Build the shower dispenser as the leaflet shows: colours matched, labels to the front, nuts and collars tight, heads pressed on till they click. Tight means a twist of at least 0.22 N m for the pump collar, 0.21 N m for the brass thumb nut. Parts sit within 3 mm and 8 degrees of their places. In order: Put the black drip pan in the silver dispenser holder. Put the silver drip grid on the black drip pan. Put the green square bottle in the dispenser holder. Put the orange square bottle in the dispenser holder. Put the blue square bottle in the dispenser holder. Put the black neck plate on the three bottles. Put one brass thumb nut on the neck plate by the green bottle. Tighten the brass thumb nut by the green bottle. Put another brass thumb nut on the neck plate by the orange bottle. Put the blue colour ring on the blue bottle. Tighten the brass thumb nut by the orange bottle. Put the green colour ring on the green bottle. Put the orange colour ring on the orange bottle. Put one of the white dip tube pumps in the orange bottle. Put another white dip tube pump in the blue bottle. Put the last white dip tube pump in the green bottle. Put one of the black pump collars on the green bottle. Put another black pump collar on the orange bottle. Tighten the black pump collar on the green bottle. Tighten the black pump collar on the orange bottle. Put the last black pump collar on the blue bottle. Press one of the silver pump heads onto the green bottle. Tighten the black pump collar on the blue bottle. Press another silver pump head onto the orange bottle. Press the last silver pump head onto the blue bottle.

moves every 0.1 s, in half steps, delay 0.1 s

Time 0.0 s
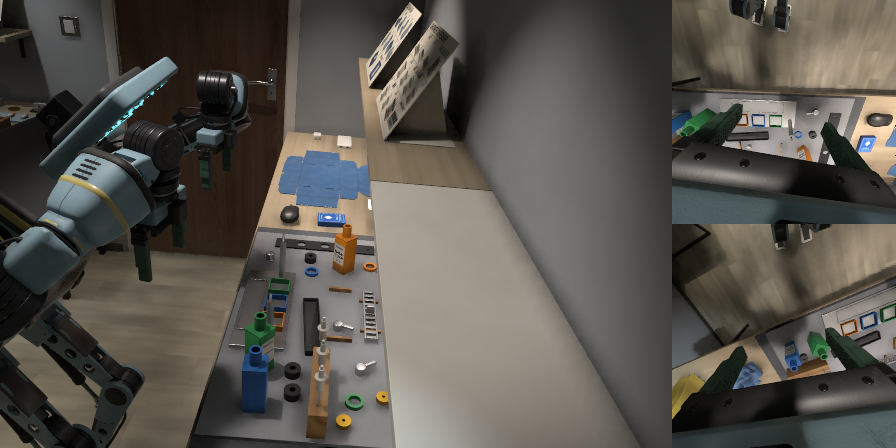C528 R435631458500600500521500598110e396612401 L442629550500600500522500598110e438611618

hold
R500494500 L500494500
R498482501e496480500 L500482500e496482500
R498466501e494464501 L498466501e494464501
R498452501499500498500e493454504 L497452499499500498500e493454500
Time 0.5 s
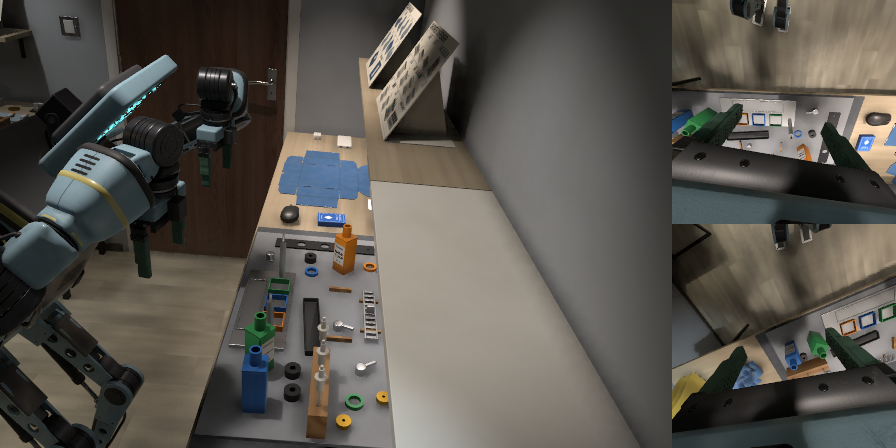C528 R434626459500600500521500598110e395607402 L442625550500600500522500598110e437607618

R500446500e494454506 L497448499e493454497
R500450500e494456506 L500452500e493456497
R500458500e494460501 L500458500e494458499
R500460500e494460501 L500460500e493458500
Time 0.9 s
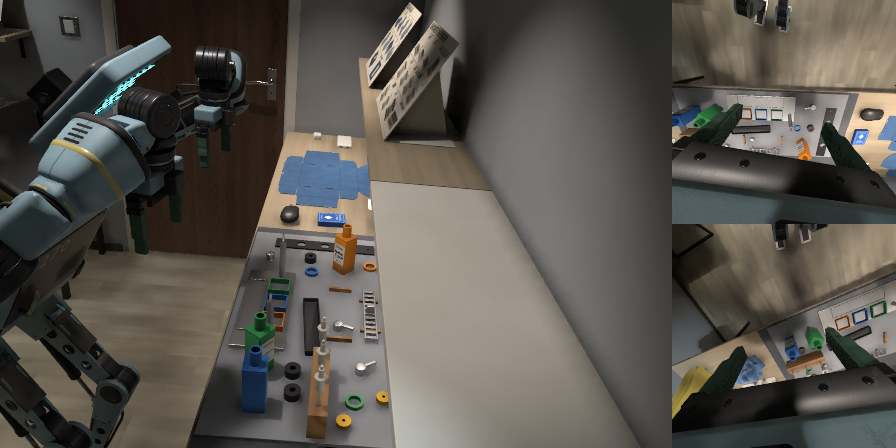C528 R434615459501600499521501598110e394597403 L441614550501600500522500598110e435597618

R500460500e494460501 L500460500e493458500
R500460500e494460501 L500460500e493460500
R500464500e492462503 L500464500e493460500
R502476499e493468500 L502476499e494468501
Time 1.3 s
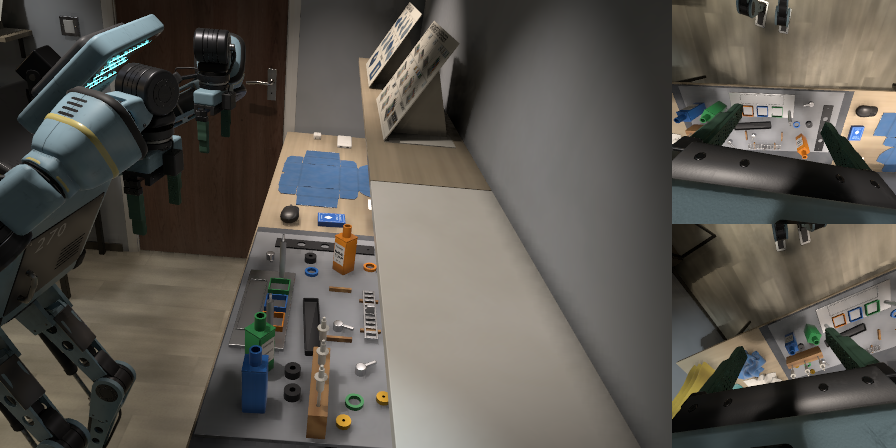C528 R434606459501600499521501598110e393588404 L441605550501600500522500598110e434588618

R503494498501500502500e496484498 L504492500501500502500e498484501
hold
R502504499
hold
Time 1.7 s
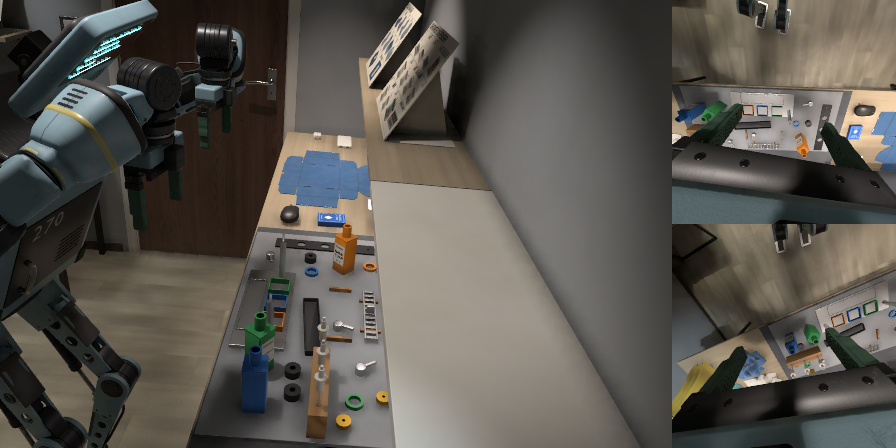C528 R435606458500600500521500598110e392587404 L442604550500600500522500598110e434586618

R498496501
hold
L500500500 B503502500
B508508500
